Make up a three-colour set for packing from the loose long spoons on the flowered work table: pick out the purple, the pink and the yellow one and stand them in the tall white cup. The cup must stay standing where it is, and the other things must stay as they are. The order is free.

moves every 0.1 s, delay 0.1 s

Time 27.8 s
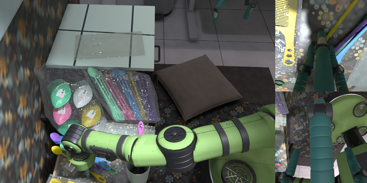C553 R570624419500600500574500567102e626598447 L456718332495600501452497588026e524641315

L500505500
hold
hold
hold
L500503500500501500474
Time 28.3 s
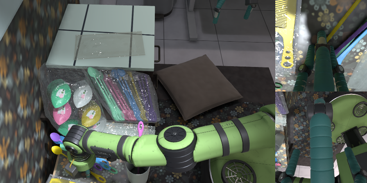C553 R570623419500600500574500567102e626598447 L456719332494600500452497588026e524642316

hold
hold
L500502501500500500500
hold
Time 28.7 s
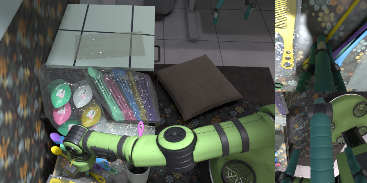C553 R570623419500600500574500567102e626598447 L456720332494600500452497588012e524642316

hold
L500499500
L500494500
L500484500
L500473500
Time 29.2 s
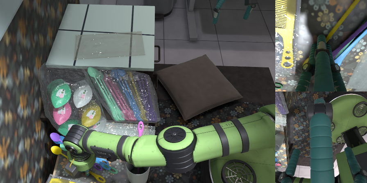C553 R570624419500600500574500567102e626598447 L456719332494600500452497588012e524642315

L500472500
L500482500
hold
L500499500
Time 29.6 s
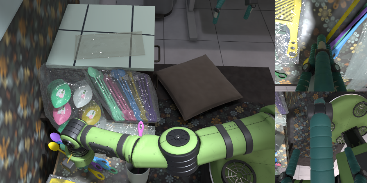C553 R570623419500600500574500567102e626598447 L456711332494600500452497588012e525638312

hold
hold
L510485505502494495500
L521470510504488491500
L529458514505483487500
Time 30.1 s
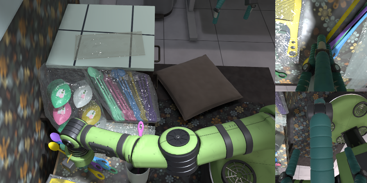C553 R570624419500600500574500567102e626598447 L457710332495600500451497587012e525637312

L532456513505481486500
L532458513506481485500
L532459513506481485500
L532459512506481485500
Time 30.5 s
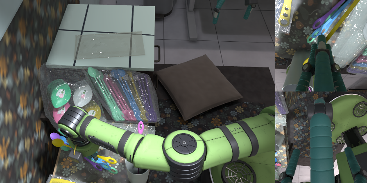C553 R570624419500600500574500567102e626598447 L466696337508599507434500575012e526632307

L531460512506481485500
L530462511506481484500e505491489
L529464511506481484500e506491489
L528466510506481485500
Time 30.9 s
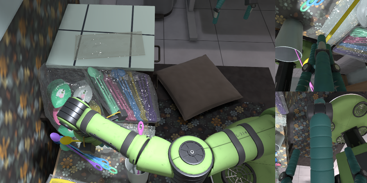C553 R570623419500600500574500567102e626598447 L477683342522596518420507559012e528630302

L527468510506481485500
L525469508506482485500
L524470507506482485500
L523473506506482485500
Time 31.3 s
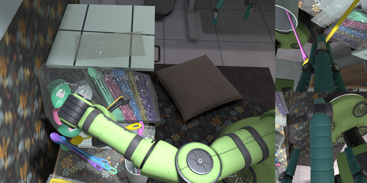C553 R570624419500600500574500567102e626598447 L486672345532590530411518541012e530628297

L522474505506481486500
L520476504506481485500
L519477502506481485500
L517479502506482485500
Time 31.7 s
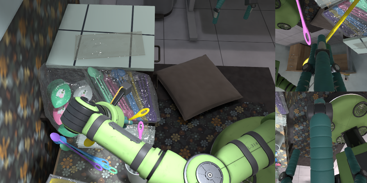C553 R570624419500600500574500567102e626598447 L493663347538581544408531523012e533628291

L516481500506482486500
L514483499506482486500
L513485497506481486500
L511487496506481486500
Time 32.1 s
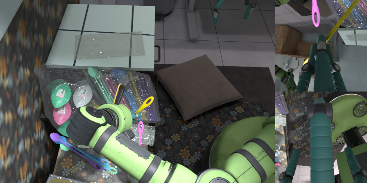C553 R570624419500600500574500567102e626598447 L499656347540571558411545506012e538630285

L510489494506481486500
L508490493506482486500
L507492492506482485500
L506494491506482485500e521511481
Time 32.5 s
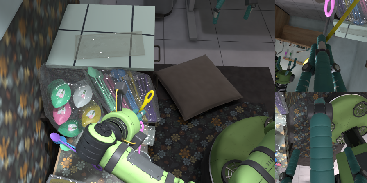C553 R570624419500600500574500567102e626598447 L502652346536561571419559491012e544633277

L505496489506481486500e523513480
L504498488506481486500
L503499488505482487500
L502501491504488490500
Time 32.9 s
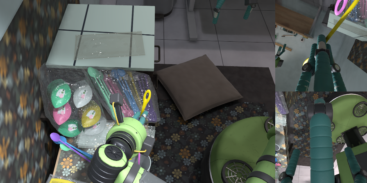C553 R570624419500600500574500567102e626598447 L504650342529550582434572479012e551636271

hold
hold
L499500500
hold
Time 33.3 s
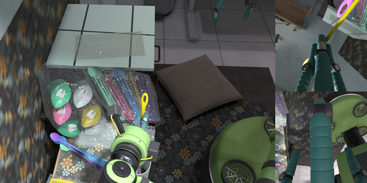C553 R570624419500600500574500567102e626598447 L504651340524545586443578475012e556638268

hold
L498516495503499500500
L496533490505499499500
L494548485508499498500
L494551485509499497500
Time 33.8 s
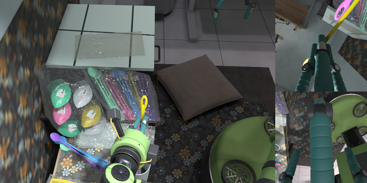C553 R570624419500600500574500567102e626598447 L504655339523543587443579477012e556639267

L494547486508499498500e497510503
L496541488506499498500
L497532491504500499500
L498525494
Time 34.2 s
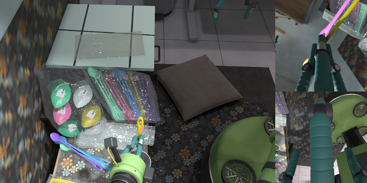C553 R570624419500600500574500567102e626598447 L502671334524533591445582485012e556641268

L498520496501500500500
L499518498
L499513498
hold
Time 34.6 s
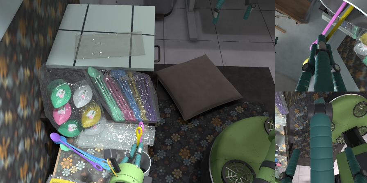C553 R570624419500600500574500567102e626598447 L501678332524531592446583486012e554642269

L499502500
hold
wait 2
L500500500500500500514
L500500500501500500508
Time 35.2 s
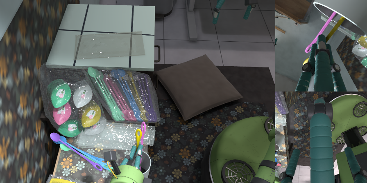C553 R570624419500600500574500567102e626598447 L501680332524531592446583486012e554642270

hold
hold
hold
hold
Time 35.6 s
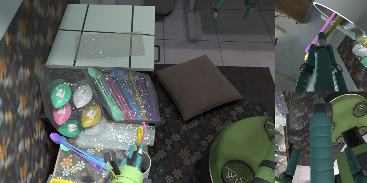C553 R570624419500600500574500567102e626598447 L501680332524530592446583487020e554642270

L499497497498503503500
L497493491495508507500
L494490486492513512500
L490490485490516514500
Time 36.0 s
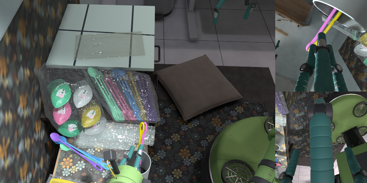C553 R570624419500600500574500567102e626598447 L501679331527534590441580487020e553642270

L488493487490517515500
L486497490490517515500
L484501493490516515500
L482504495490516515500
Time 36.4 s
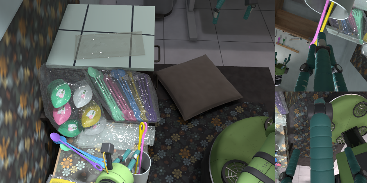C553 R570624419500600500574500567102e626598447 L497677326536549579427567491020e546638276

L481507498490516515500
L480509500490517515500
L479512502490517515500
L478514503490517516500
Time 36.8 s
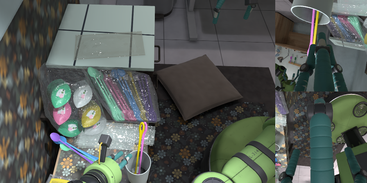C553 R570624419500600500574500567102e626598447 L490679325540564566415553499020e538633284

L478517504490516516500
L477519506490516516500
L477520507490516515500
L477521508490516515500
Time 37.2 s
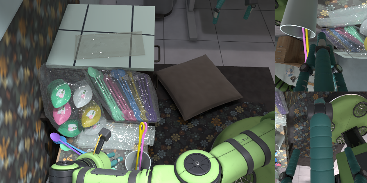C553 R570623419500600500574500567102e626598447 L483685327538578550408538511020e531631295

L478522508490516515500
L478523508490516516500
L479524508490516516500
L480524508490516516500
